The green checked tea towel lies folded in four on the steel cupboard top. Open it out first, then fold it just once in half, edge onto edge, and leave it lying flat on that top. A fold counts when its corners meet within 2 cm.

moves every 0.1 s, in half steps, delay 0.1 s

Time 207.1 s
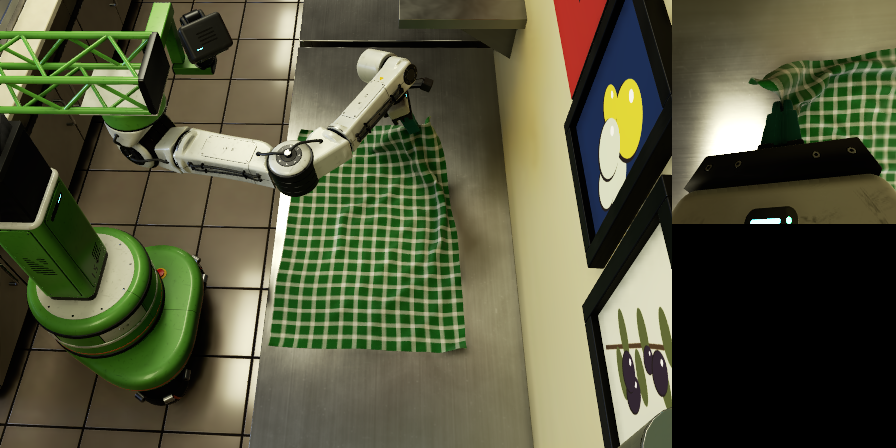C557 R537832532541591497506494400003e466782465

R505506506
R514516515501500504500
R525530524503502506500
R533540529504504507500
R536546532504504507500
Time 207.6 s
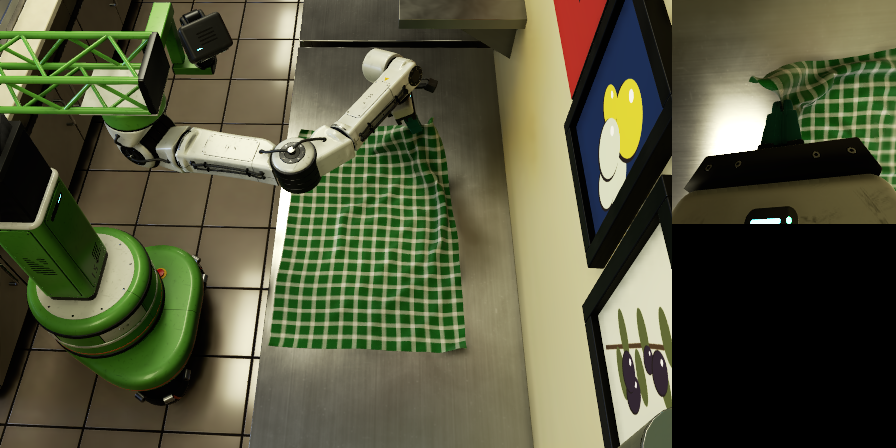C557 R540836536538593498505496400003e469786473

R534550534505504509500
R529552531505504509500
R523552528505506509500
R522550526505506506500
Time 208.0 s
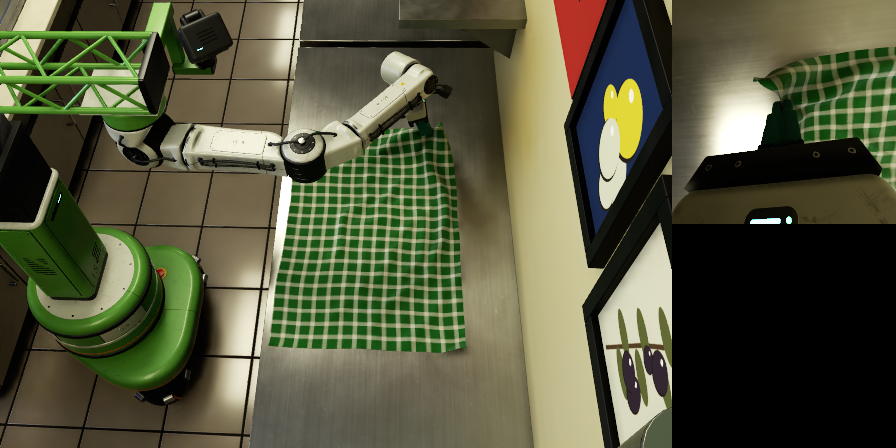C557 R547847542531595500502499400003e472793484

R520548525504504504500
R516544520503504506500
R512538516503502506500
R508526512501502504500
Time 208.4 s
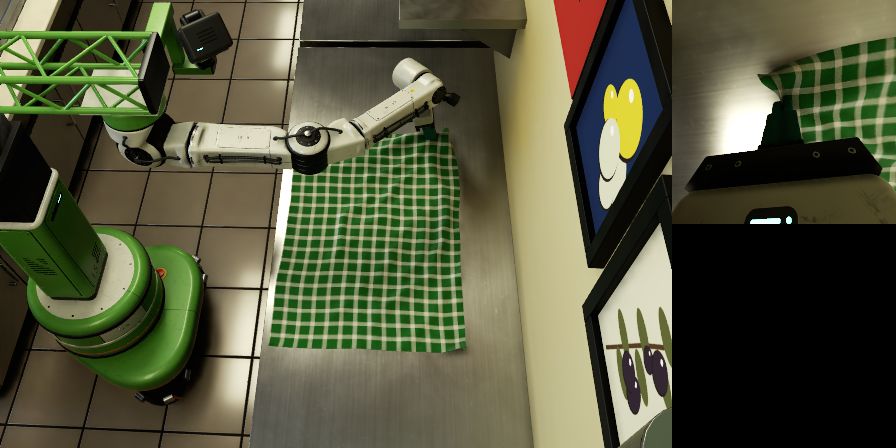C557 R551857547526597501498502400003e473798494

R505516509
R503506506
hold
hold
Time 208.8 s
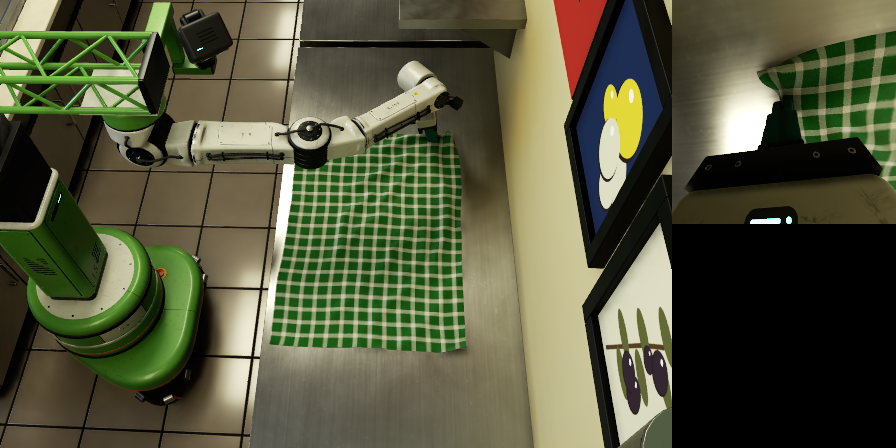C557 R552860549525597502498502400003e473799497

R500500500500500500522
hold
hold
hold
hold
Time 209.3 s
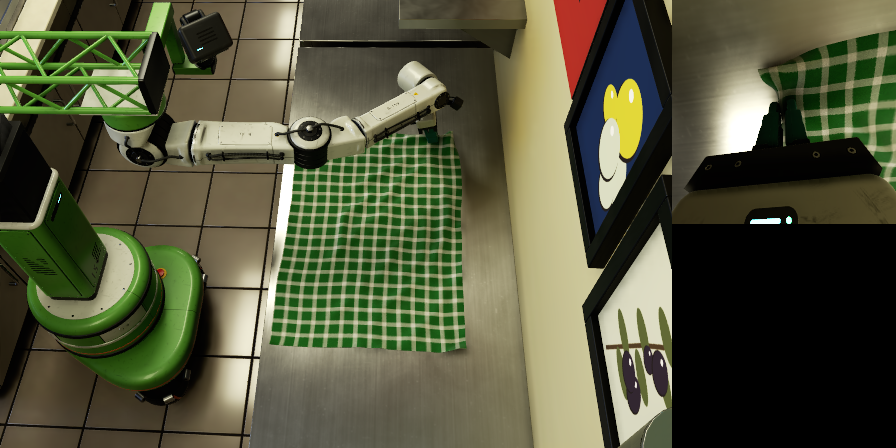C557 R552861549525597502498502400020e473799497

hold
hold
R501500504
R501502510
R502504520
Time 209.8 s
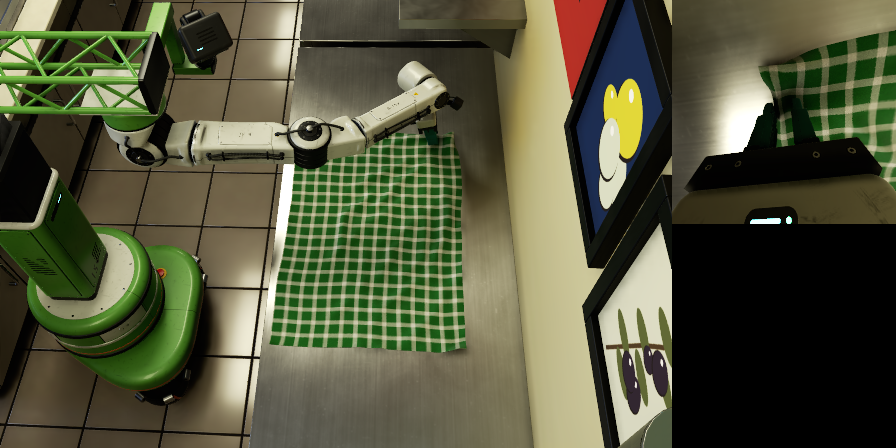C557 R552861549525597502498502400025e473799498

R503504527
R503504527
R502500520
R501498510
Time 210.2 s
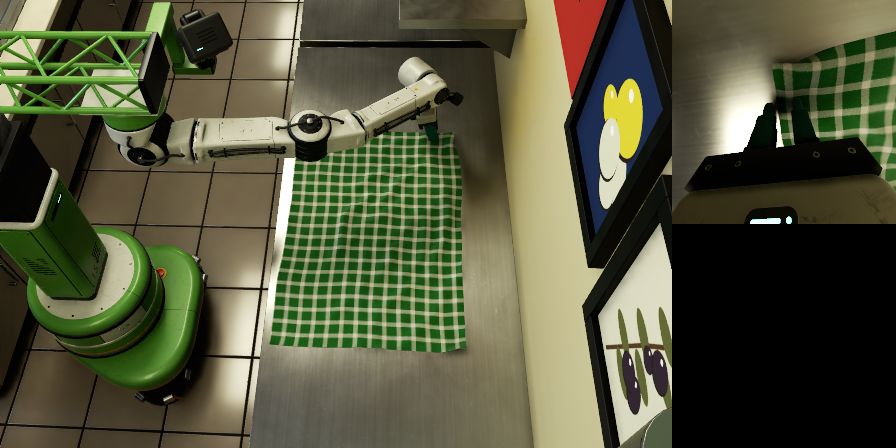C557 R553862554524597502498502400025e473799504

hold
R500500500
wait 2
R497482497
R497462491
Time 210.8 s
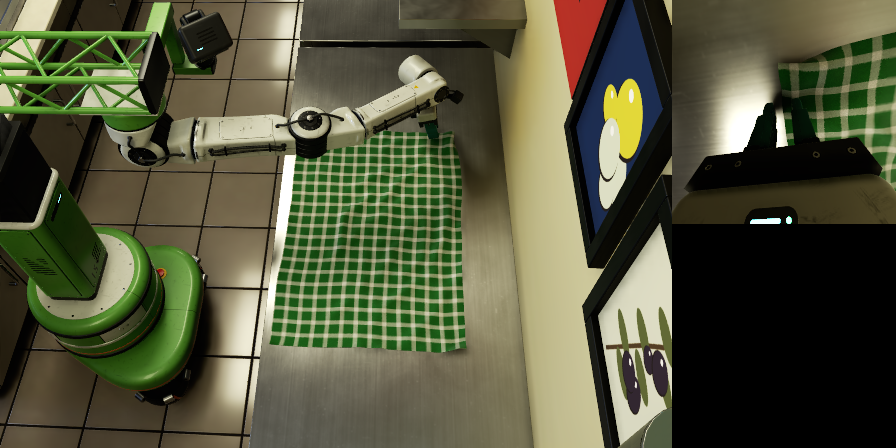C557 R553862555525597502498502400025e473799504

R500442473
R500434453499500501500
R505436427
R509446410497500500500
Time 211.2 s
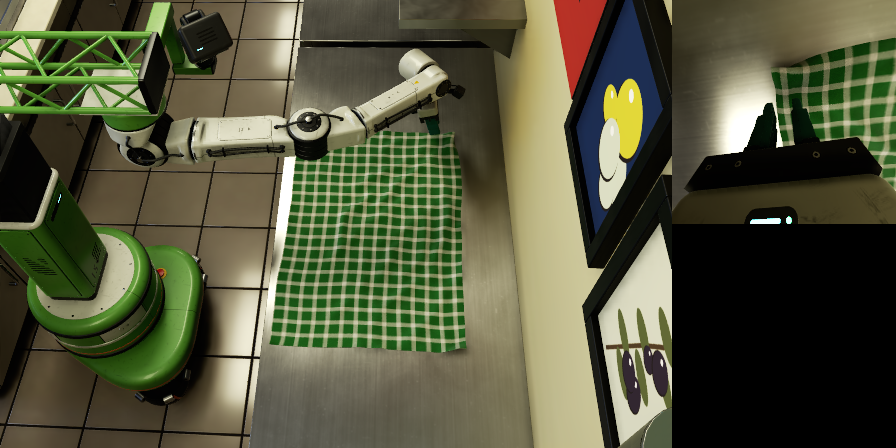C557 R553849548525597501498502400025e473792495

R513454400496502501500
R511458400
R509466396499500501500
R507474393
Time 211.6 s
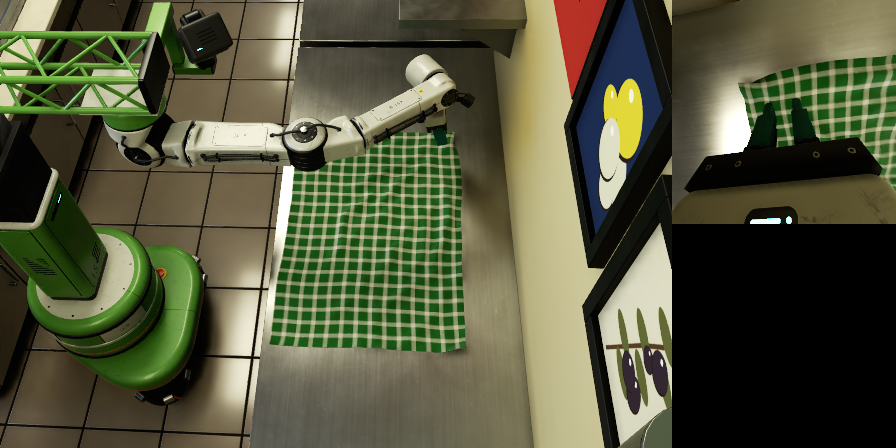C557 R556840527524597499497500400025e471788482

R505482394
R504486398
R501492419
R502494446
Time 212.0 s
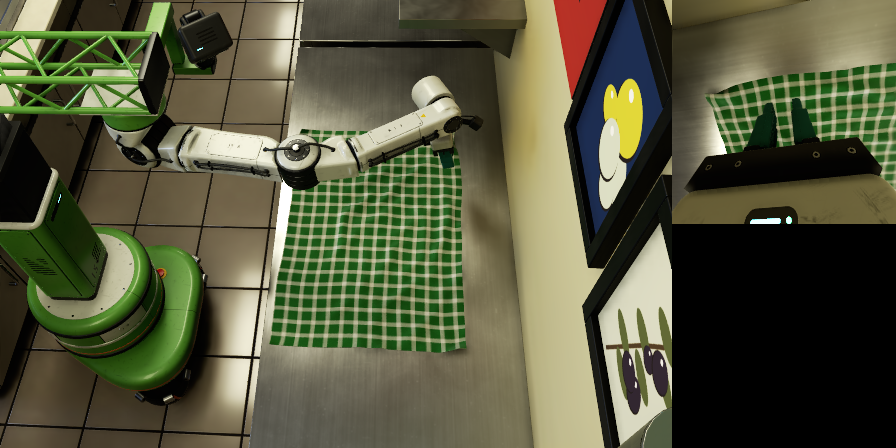C557 R557836505524597499497500400025e468787470

R501496475
R499498490
hold
R500500500
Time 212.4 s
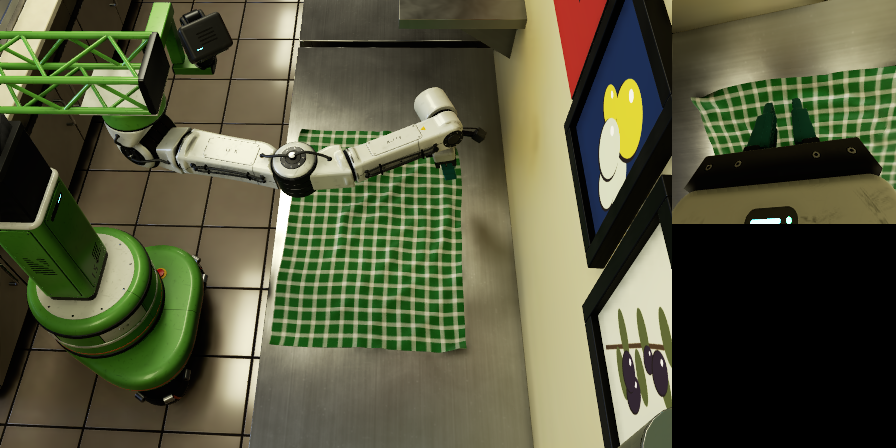C557 R557836501524597499497500400025e468786468

hold
R499504517499496499497
R497510544499490501500
R495518576499484501500
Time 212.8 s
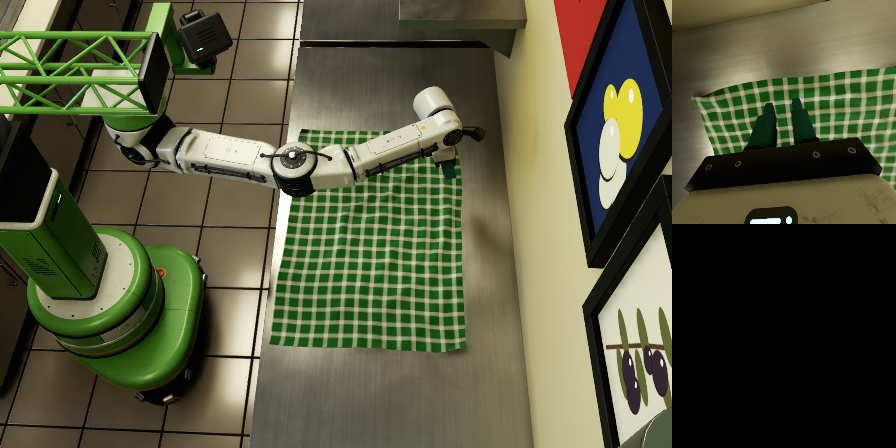C557 R557837504524597499501499400021e468787470

R492524597501480501500
R491528610501476501495
R492528614501474501500
R492532612500476500500
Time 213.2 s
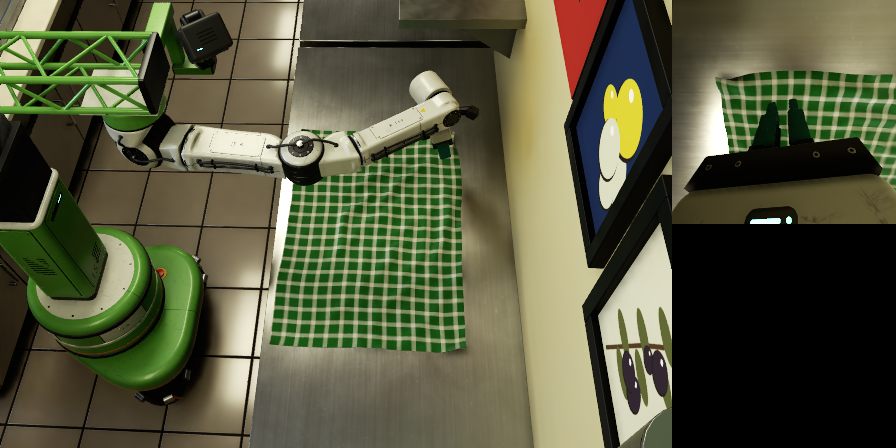C557 R555843527523597503517499402017e472790481

R492538600500482500500
R494550585500488500500
R496560564
R497560541500498500497
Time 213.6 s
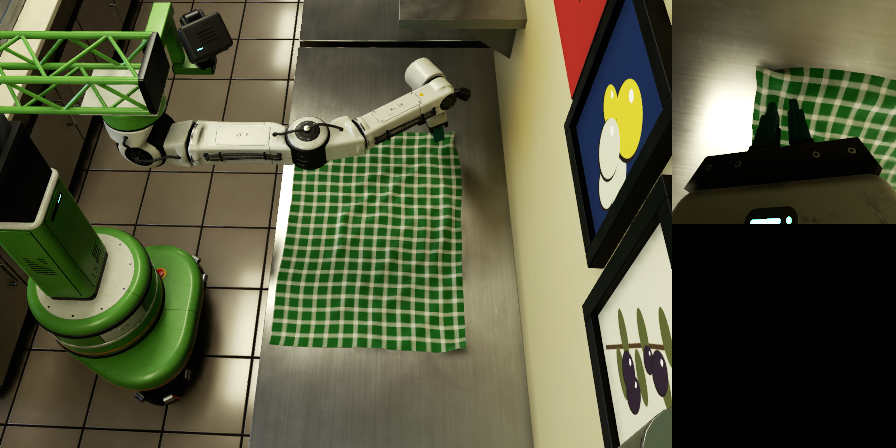C557 R554853545522597505527499404017e473795494

R496552520
R491536505
R480526499
R469514496
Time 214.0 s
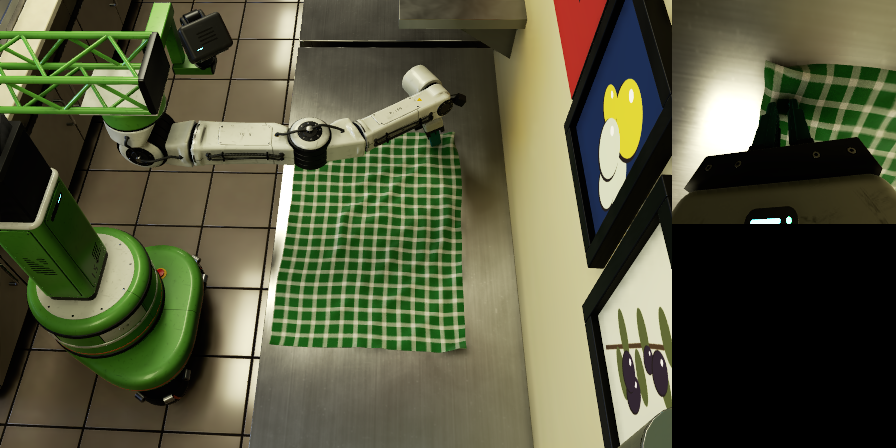C557 R552862547522597505527499404014e473800495

R463506496e494514456
R469504496e494512464
R485504498
R494504497
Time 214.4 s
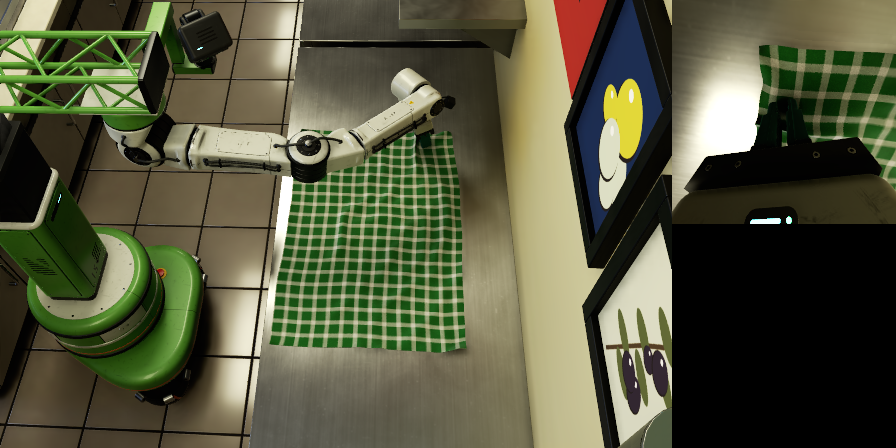C557 R546862547522597506527499404014e472801488

hold
hold
R506504500
R515504502
R527504502500500500500
